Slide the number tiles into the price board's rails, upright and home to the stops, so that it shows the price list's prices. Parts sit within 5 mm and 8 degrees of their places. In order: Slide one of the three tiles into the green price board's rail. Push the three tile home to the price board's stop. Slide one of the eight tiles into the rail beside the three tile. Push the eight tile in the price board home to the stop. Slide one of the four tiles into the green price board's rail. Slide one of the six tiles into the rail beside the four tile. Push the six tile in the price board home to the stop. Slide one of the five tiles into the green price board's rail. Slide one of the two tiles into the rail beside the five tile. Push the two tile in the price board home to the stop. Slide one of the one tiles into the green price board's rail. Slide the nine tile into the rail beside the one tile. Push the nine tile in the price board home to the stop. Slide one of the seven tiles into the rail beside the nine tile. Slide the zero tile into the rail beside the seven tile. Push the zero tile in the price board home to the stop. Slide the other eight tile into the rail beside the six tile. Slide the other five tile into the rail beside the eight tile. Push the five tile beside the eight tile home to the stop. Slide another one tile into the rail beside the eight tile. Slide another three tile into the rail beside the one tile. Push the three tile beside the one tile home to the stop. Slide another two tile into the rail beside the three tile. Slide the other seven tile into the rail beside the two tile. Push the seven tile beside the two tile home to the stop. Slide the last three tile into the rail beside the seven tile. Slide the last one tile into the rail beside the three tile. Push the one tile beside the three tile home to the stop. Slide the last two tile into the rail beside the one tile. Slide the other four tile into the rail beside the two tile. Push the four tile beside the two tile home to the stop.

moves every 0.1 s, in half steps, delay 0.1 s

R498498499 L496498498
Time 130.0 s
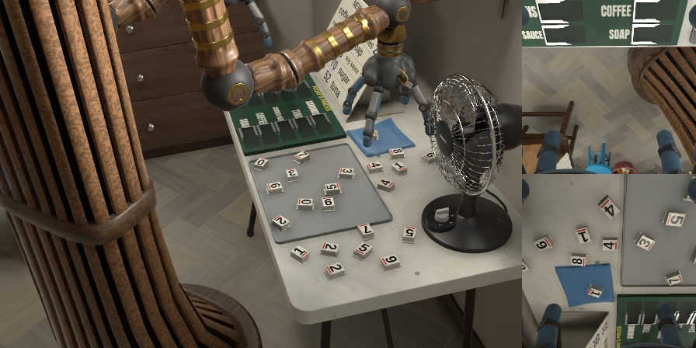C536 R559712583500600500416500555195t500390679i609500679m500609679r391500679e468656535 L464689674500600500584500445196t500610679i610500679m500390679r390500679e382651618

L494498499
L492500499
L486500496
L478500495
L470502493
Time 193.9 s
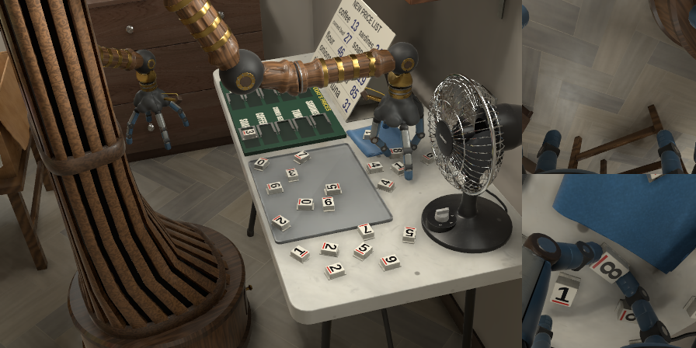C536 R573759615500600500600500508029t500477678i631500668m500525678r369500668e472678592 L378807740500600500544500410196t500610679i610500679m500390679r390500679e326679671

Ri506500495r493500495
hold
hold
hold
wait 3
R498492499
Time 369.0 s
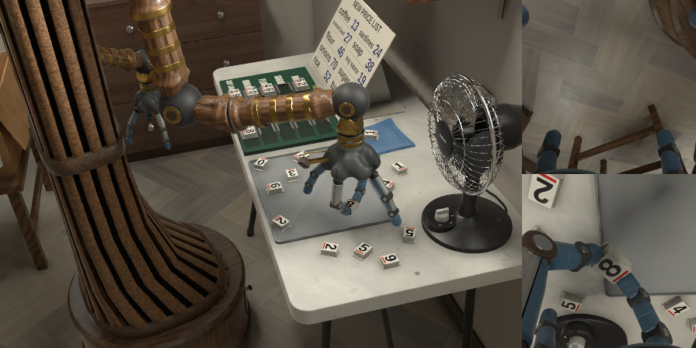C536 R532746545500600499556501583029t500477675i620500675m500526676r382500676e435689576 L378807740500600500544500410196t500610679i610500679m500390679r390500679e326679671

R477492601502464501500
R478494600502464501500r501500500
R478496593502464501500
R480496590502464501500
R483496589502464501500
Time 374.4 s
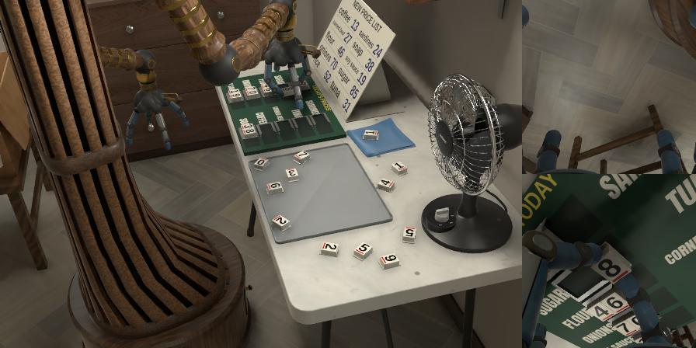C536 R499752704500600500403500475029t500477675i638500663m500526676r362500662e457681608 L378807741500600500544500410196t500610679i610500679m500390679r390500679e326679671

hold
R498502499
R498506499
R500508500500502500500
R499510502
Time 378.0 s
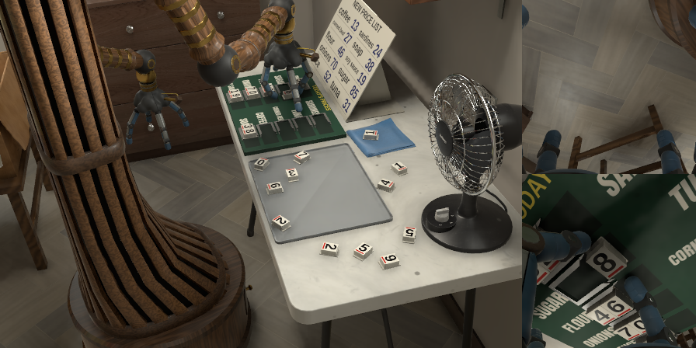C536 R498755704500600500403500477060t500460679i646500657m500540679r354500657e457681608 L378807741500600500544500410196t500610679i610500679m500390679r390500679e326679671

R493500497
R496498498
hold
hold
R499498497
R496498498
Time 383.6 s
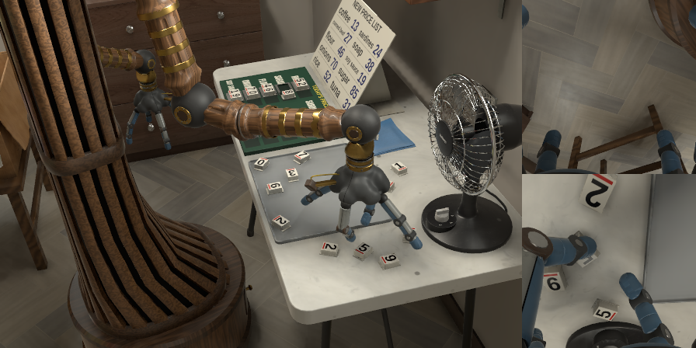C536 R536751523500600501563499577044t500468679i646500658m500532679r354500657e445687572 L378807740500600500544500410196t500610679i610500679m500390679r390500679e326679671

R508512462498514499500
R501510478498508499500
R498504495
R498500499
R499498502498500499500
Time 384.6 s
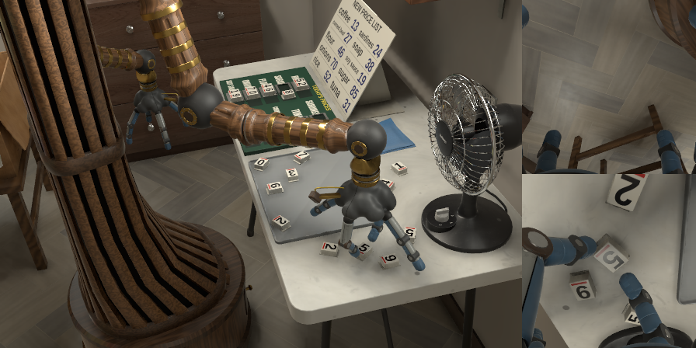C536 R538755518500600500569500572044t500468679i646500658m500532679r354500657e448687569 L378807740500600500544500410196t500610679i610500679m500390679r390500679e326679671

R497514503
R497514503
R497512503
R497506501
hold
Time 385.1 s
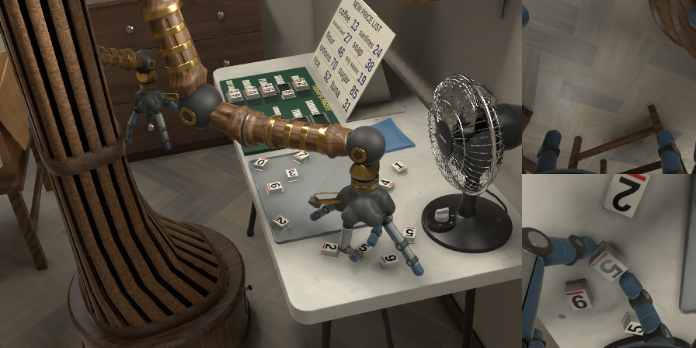C536 R537758518500600500569500572044t500468679i646500658m500532679r354500657e447687570 L378807740500600500544500410196t500610679i610500679m500390679r390500679e326679671

hold
hold
hold
R497498501
R497498503
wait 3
Rt500505500m500495500
hold
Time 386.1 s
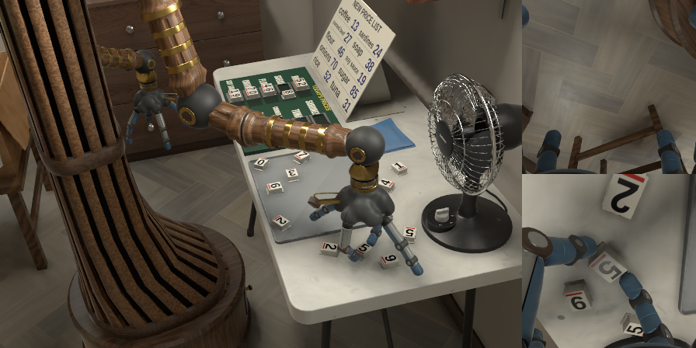C536 R537759519500600500569500572044t500468679i646500658m500532679r354500657e447687570 L378807740500600500544500410196t500610679i610500679m500390679r390500679e326679671

Rt500505500m500495500
Rt500503499m500495498
Rt500512494i495500504m500483491r505500505
Rt500520489i492500506m500472484r508500506
R498494499t500520489i492500506m500472484r508500506
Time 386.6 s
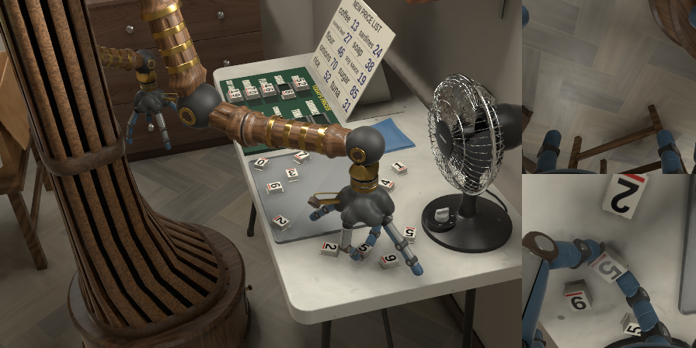C536 R537759519500600500569500572031t500474678i643500660m500525677r356500659e447687570 L378807740500600500544500410196t500610679i610500679m500390679r390500679e326679671

R498486499t500521489i492500506m500471483r508500506
R497480501i492500506r508500506
R499474502t500519489i492500505r508500505
R497472512500502500500t500518490i492500505m500473484r508500505
R493474525500504500500t500516491i492500505m500474486r508500505
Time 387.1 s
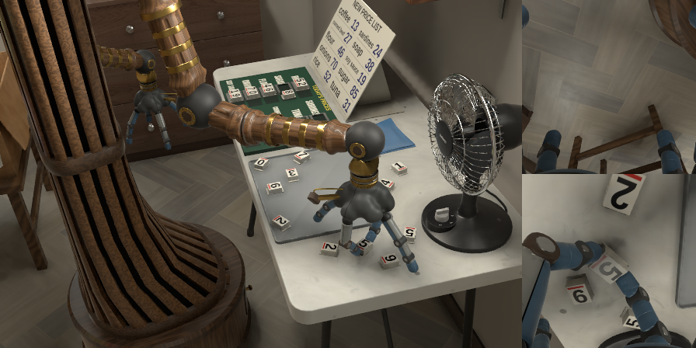C536 R537754519500600500569500572030t500476678i631500669m500525678r370500669e446687570 L378807740500600500544500410196t500610679i610500679m500390679r390500679e326679671

R489478545500504500500i492500505m500475486r508500505
R485480563500506500500t500515492i492500504m500476487r509500505
R481482581500508500500i491500504m500477487r508500504
R479484591502508501500i493500504m500478488r506500503
R479486596502508501500t500514492r504500502
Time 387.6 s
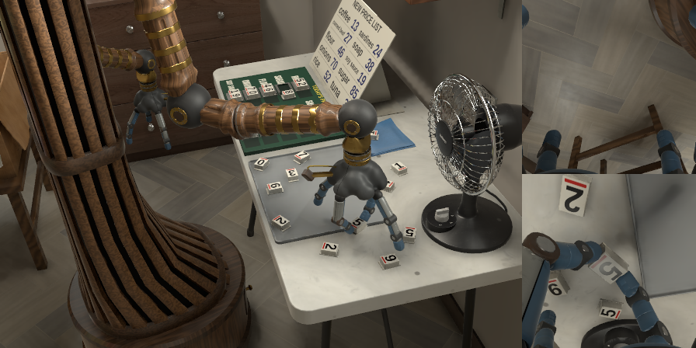C536 R534749536500600500573500568030t500476678i619500675m500525678r381500676e437689575 L378807740500600500544500410196t500610679i610500679m500390679r390500679e326679671

R479488596502508501500t500514493r503500501
R479490596502510501500t500513493
R479492596502510501500
R478492595502508501500m500479489
R480492594503508499500
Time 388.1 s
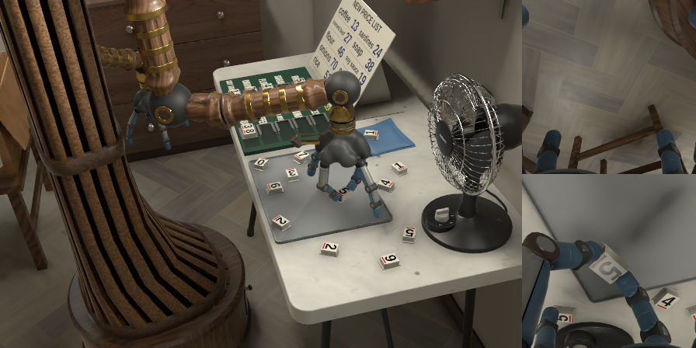C536 R528746562500600499579500561030t500475678i616500677m500525678r385500677e426690579 L378807740500600500544500410196t500610679i610500679m500390679r390500679e326679671

R480494594503508499500
R478496595502508501500
R478496595502510501500
R478498595502510501500
R478498595502508501500
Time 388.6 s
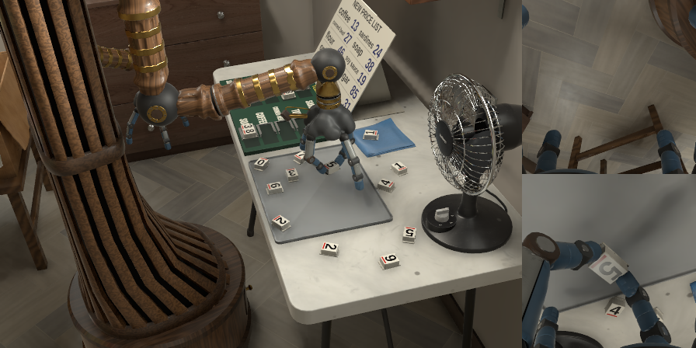C536 R523744587500600500584500554030t500475678i616500677m500525678r385500677e421690580 L378807740500600500544500410196t500610679i610500679m500390679r390500679e326679671

R480498594502508501500
R481498592502508501500
R482498595503508499500
R482498595503508499500
R480498594502508501500m500480489
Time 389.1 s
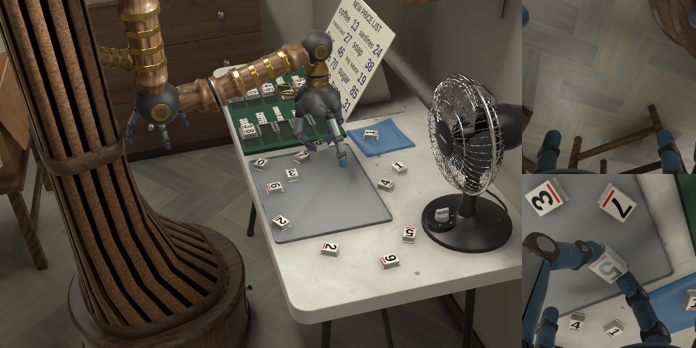C536 R518744613500600500588500547030t500475678i616500677m500525678r385500677e420690581 L378807740500600500544500410196t500610679i610500679m500390679r390500679e326679671

R480500594502510501500
R479500596502510501500
R478500595502508501500
R478502595503508499500
R479502596503508499500
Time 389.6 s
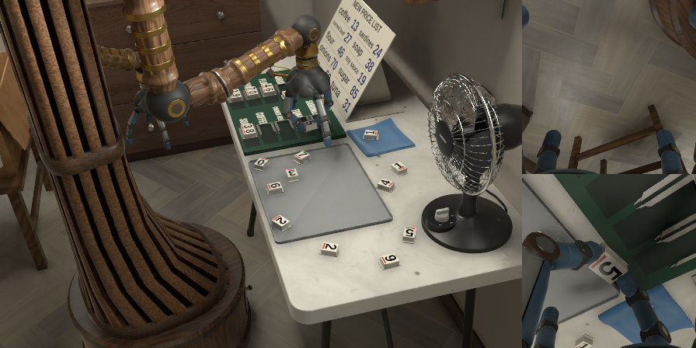C536 R513744640500600499592501539030t500475678i616500677m500525678r385500677e427690584 L378807740500600500544500410196t500610679i610500679m500390679r390500679e326679671

R482498595503508499500
R481500592502508501500
R479502591502508501500
R478504593502508501500
R478506593503510499500
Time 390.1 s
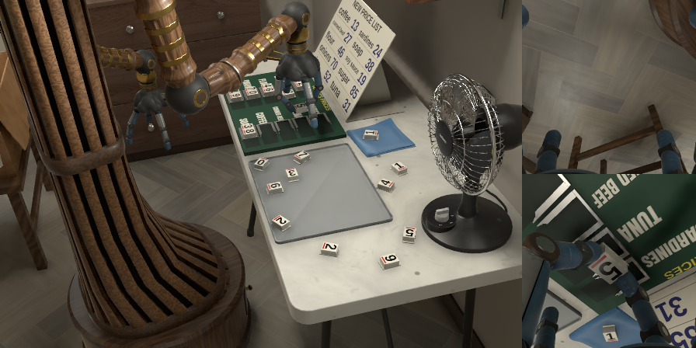C536 R506746669500600499595500530030t500475678i616500677m500525678r385500677e442688592 L378807740500600500544500410196t500610679i610500679m500390679r390500679e326679671

R481510592503508499500e553484532
R481512588504508502500
R487514573504508502500
R488516556
R494516534503502499500
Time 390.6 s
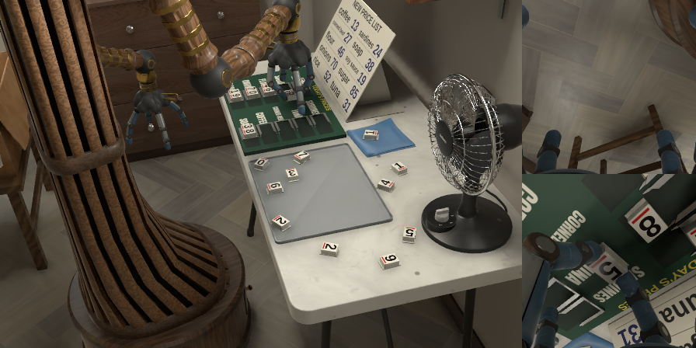C536 R502749692500600499598500522030t500475678i616500677m500525678r385500677e453684600 L377807741500600500544500410196t500610679i610500679m500390679r390500679e326679671

R497514512
R500510500
hold
hold
R499498497502500501500
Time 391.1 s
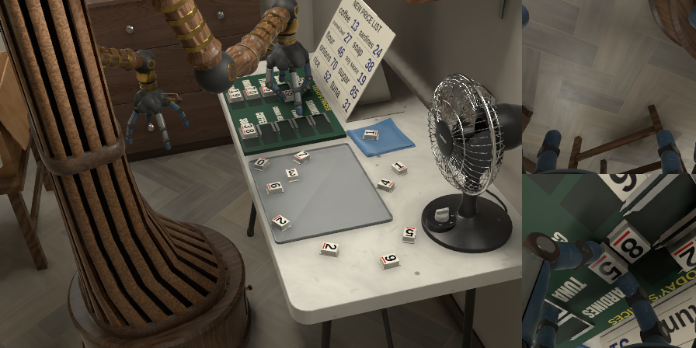C536 R501753696500600500598500521030t500475678i616500677m500525678r385500677e455683603 L377807740500600500544500410196t500610679i610500679m500390679r390500679e326679671

hold
Ri508500495r489500493
Ri509500494r487500493
Ri510500494r487500492
Ri511500493r487500491
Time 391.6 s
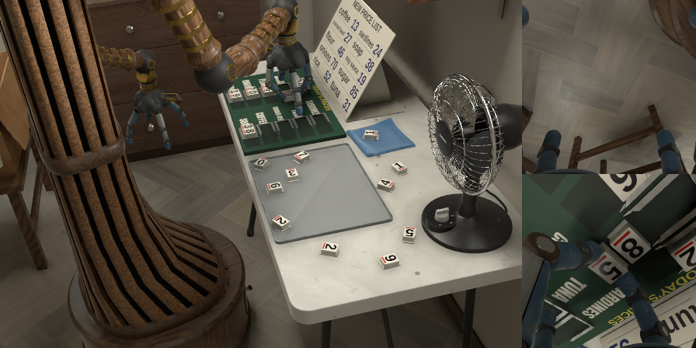C536 R501753696500600500598500521030t500475678i621500674m500525678r377500673e454683603 L377807741500600500544500410196t500610679i610500679m500390679r390500679e326679671

Ri512500492r489500492
Ri511500492r489500492
Ri510500492
hold
hold
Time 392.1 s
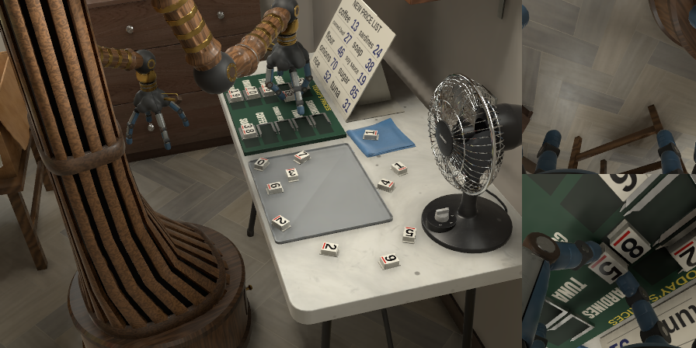C536 R501753696500600500598500521030t500475678i636500664m500525678r361500662e454683603 L378807741500600500544500410196t500610679i610500679m500390679r390500679e326679671

hold
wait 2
R501498498
R502498496
hold
hold
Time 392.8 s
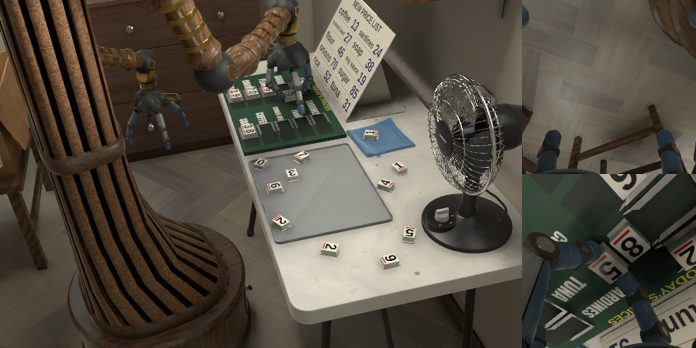C536 R501752696500600500598500521030t500475678i640500660m500525678r360500661e455683603 L378807741500600500544500410196t500610679i610500679m500390679r390500679e326679671

hold
R498502499
R497506501
R497506501
R497506501
R498504505
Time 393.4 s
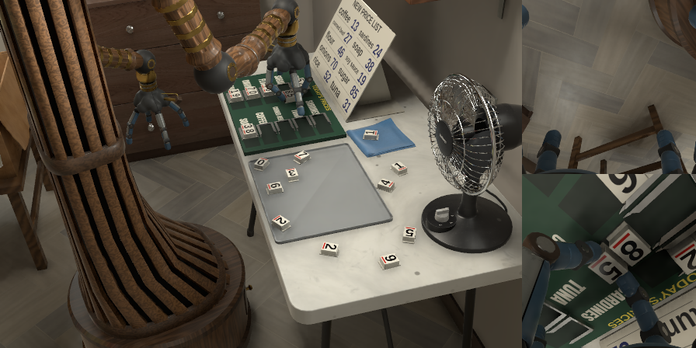C536 R501754697500600500598500521030t500475678i640500660m500525678r360500661e455683603 L378807741500600500544500410196t500610679i610500679m500390679r390500679e326679671

R496502509
R496500514
R495500515
R495498517
R495498517
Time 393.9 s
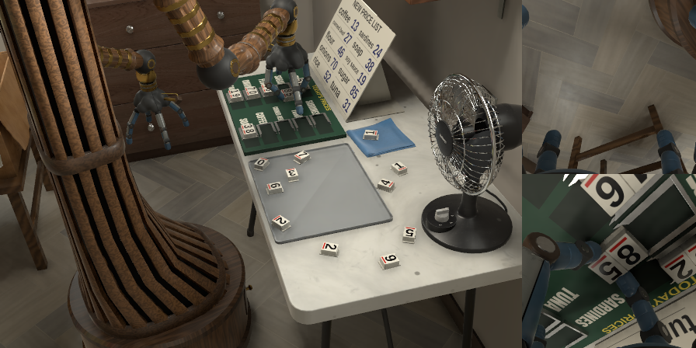C536 R500755701500600500598500521030t500475678i640500660m500525678r360500661e457681606 L378807741500600500544500410196t500610679i610500679m500390679r390500679e326679671

R495498515
R496498514
R497498507
hold
hold
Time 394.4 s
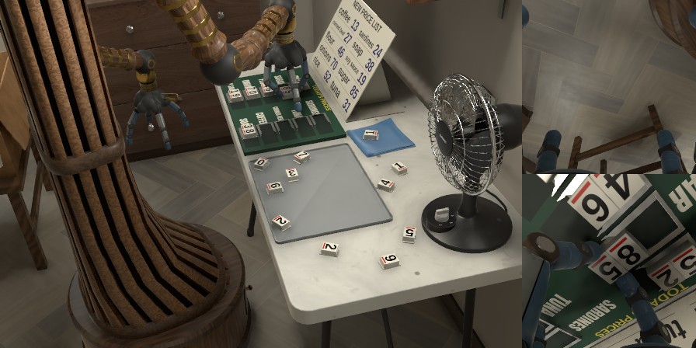C536 R499755704500600500598500521030t500475678i640500660m500525678r360500661e458680608 L378807741500600500544500410196t500610679i610500679m500390679r390500679e326679671

hold
Rt500507497m500490495
Rt500500501m500499500
Rt500499500m500501500
Rt500499499m500502500
Rt500498499m500502499
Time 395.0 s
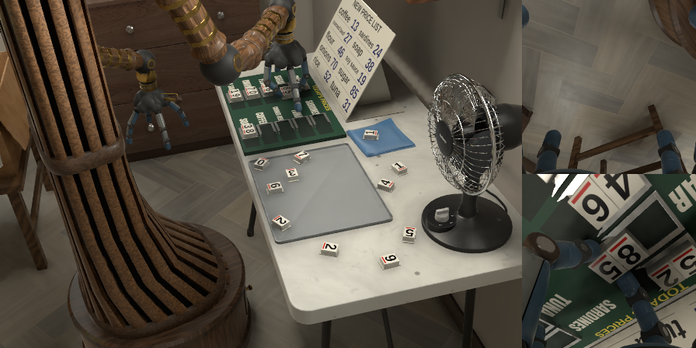C536 R499755704500600500598500521034t500473678i640500660m500527678r360500661e458680608 L377807741500600500544500410196t500610679i610500679m500390679r390500679e326679671

Rt500497499m500502499
Rt500497500m500503500
Rt500497500i502500499r498500499
R501498494t500498501i502500500m500503501r496500498
R501498487t500498501i500500501r496500498
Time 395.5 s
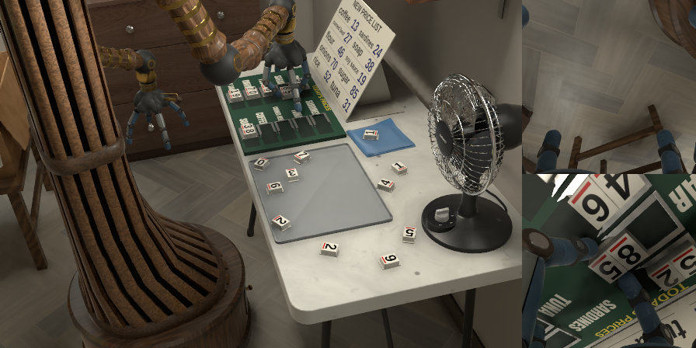C536 R499755704500600500598500521041t500469678i642500660m500530678r358500659e458680608 L378807741500600500544500410196t500610679i610500679m500390679r390500679e326679671

R503498477i501500500m500502501r497500498
R506498466i503500498
R505498465t500499500
R503498473i503500498r499500500
R501500483
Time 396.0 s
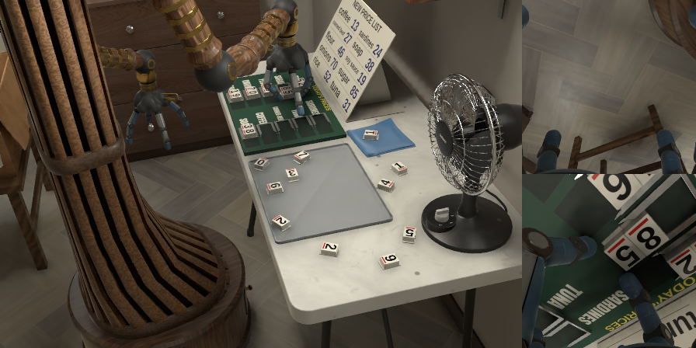C536 R500754698500600501598500521044t500468679i645500658m500532679r355500658e455682604 L378807740500600500544500410196t500610679i610500679m500390679r390500679e326679671

hold
hold
hold
Rt500505500m500495500
Rt500511500m500489500
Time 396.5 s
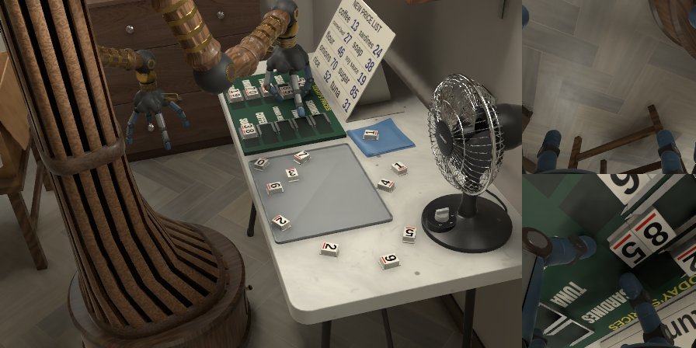C536 R501755696500600500598500521043t500468679i646500657m500531679r354500658e454683603 L378807741500600500544500410196t500610679i610500679m500390679r390500679e326679671

Rt500512500m500488500
Rt500512500m500487500
Rt500504499m500495498
Rt500513493i497500503m500481489r503500502
Rt500504500i499500500m500496500r500500499
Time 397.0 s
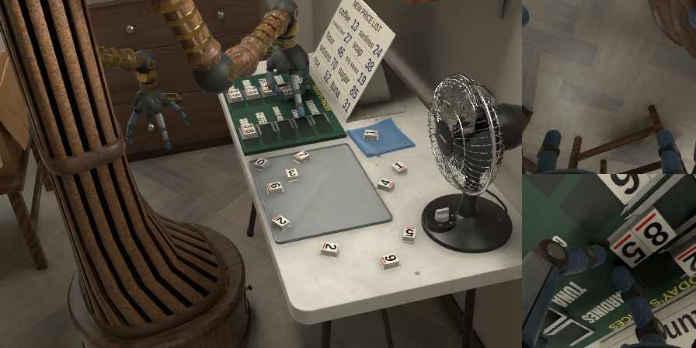C536 R501755696500600500598500521011t500484677i646500658m500515676r355500659e454683603 L378807741500600500544500410196t500610679i610500679m500390679r390500679e326679671

Rt500505497i499500501m500492496r500501500
Rt500512492i496500503m500482488r500500499
Rt500499502i502500499m500503503r495500495
Rt500505499i498500502m500493497r497500498
Rt500515490i494500505m500478484r499500499
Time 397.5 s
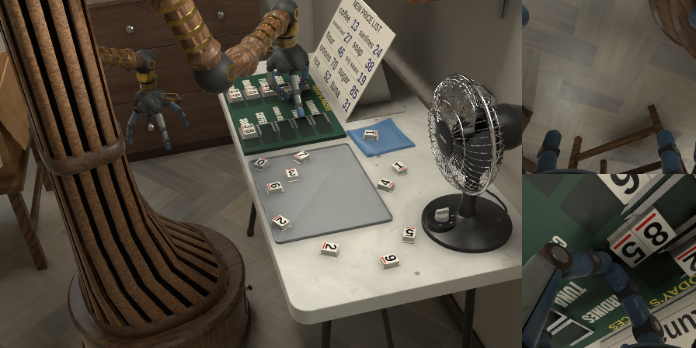C536 R501755696500600500598500521000t500490676i644500659m500508675r360500663e454683603 L378807741500600500544500410196t500610679i610500679m500390679r390500679e326679671

Rt500496502i502500498m500505503r494500495
Rt500505497i501500499m500492495r499500499
R497498501t500496504i506500495m500508505r496500496
R497498507t500503499i500499500m500496498r501500500
R496498514t500497502i502500499m500507504r498500498
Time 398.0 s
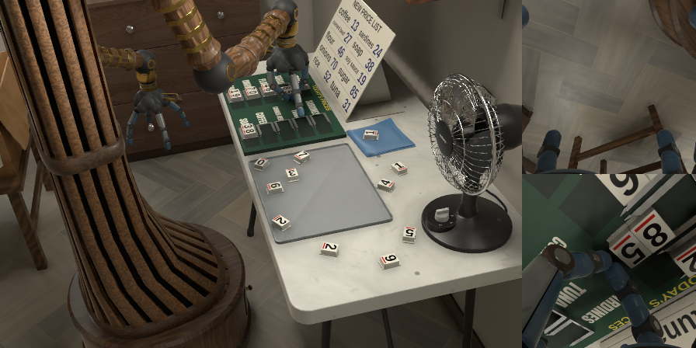C536 R500755697500600500598500521000t500489677i645500658m500509676r356500659e454683603 L377807740500600500544500410196t500610679i610500679m500390679r390500679e326679671

R496498518
R496498520t500497502
R496498520
R496498520
R493498521
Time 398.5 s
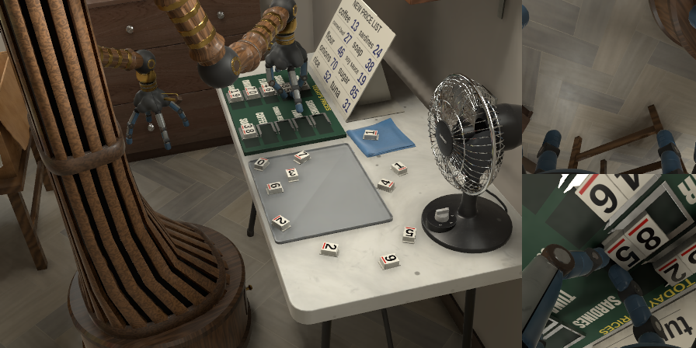C536 R499754703500600500598500521007t500487679i645500658m500513679r354500658e457681608 L378807741500600500544500410196t500610679i610500679m500390679r390500679e326679671

R494498519
R495498517
R496498514
R496500509
R498500505
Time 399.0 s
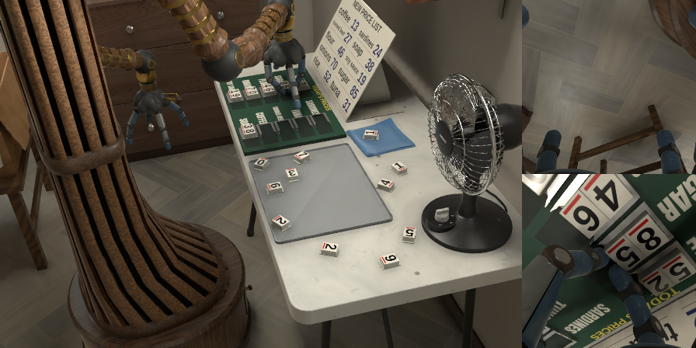C536 R498755708500600500598500521007t500487679i645500658m499513679r354500658e459679611 L378807741500600500544500410196t500610679i610500679m500390679r390500679e326679671

hold
hold
R499494497
R500490496m502500501
R501486494t500499500
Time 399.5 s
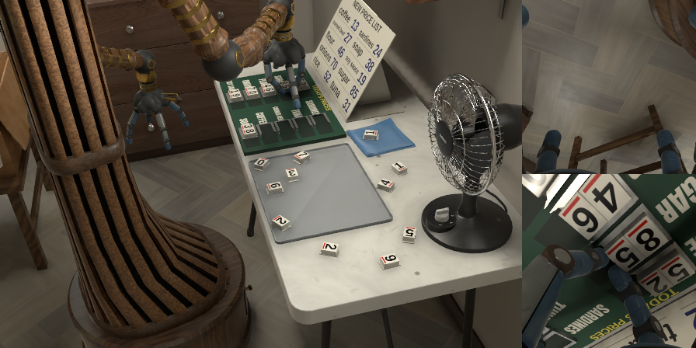C536 R498754708500600500598500521007t500487679i645500658m500514679r354500658e459679611 L378807741500600500544500410196t500610679i610500679m500390679r390500679e326679671

R501482494
R500484496m500499499
R502488496
hold
R499496497
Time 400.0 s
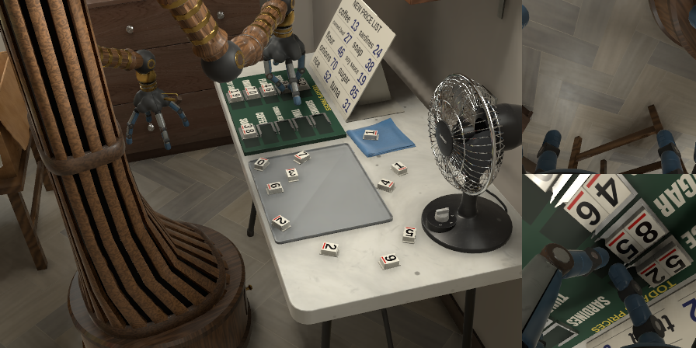C536 R498751707500600500598500521007t500486679i645500658m500513678r354500658e459679610 L377807741500600500544500410196t500610679i610500679m500390679r390500679e326679671

hold
Rt500501500
Rt500497500m500504500
R500496489t500492500m500509500
R503494477t500486500m500514500
R506488461500498500500m500513501
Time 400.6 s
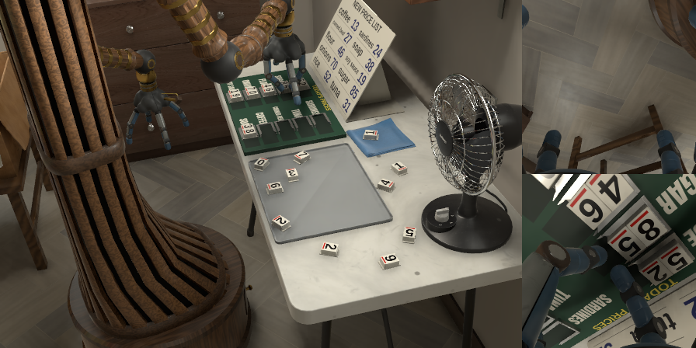C536 R499750705500600500598500521021t500479679i645500658m500520678r354500658e458680609 L378807741500600500544500410196t500610679i610500679m500390679r390500679e326679671

R509482445t500493500
R513478425500494500500
R517476411500490500500
R522478405498484499500
R530480404498480499500
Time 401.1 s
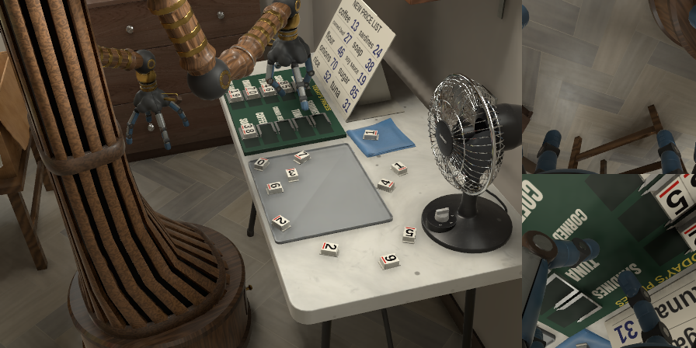C536 R503744685500600501596500530037t500472679i645500658m500528679r354500658e448686596 L377807740500600500544500410196t500610679i610500679m500390679r390500679e326679671

R536482404498476499500
R539484406498472499500
R542486409496466500500
R545486413496464500500
R547492423498464499500
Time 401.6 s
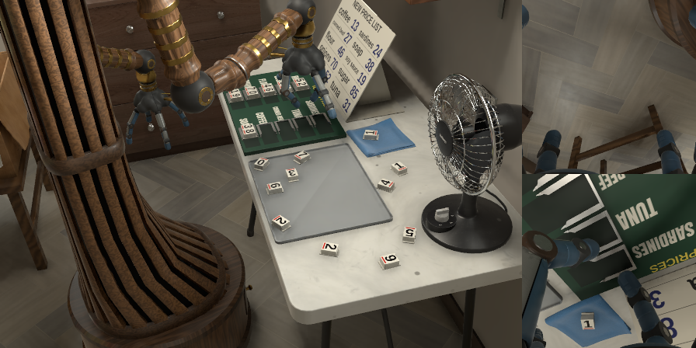C536 R514740660500600501583500556037t500472679i645500658m500528679r354500658e440688589 L377807740500600500544500410196t500610679i610500679m500390679r390500679e326679671

R552498431498464499500
R553502440498464499500
R552504447498464499500
R556506453498464499500
R560508454498466499500
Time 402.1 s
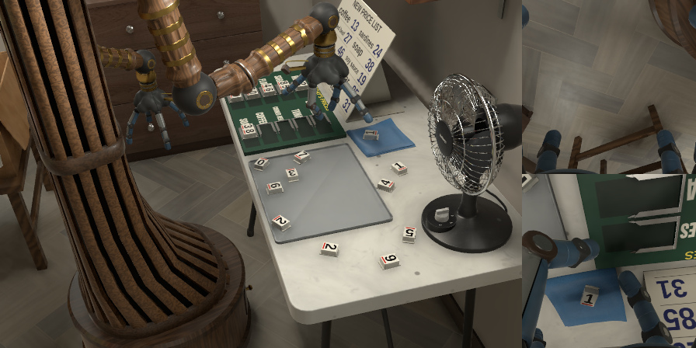C536 R529741644500600501558500581037t500472679i645500658m500528679r354500658e444688587 L378807740500600500544500410196t500610679i610500679m500390679r390500679e326679671

R563514462500466500500e543492491
R568518469501464498500
R574524480499466497500
R576530492501472498500
R567530501500480500500
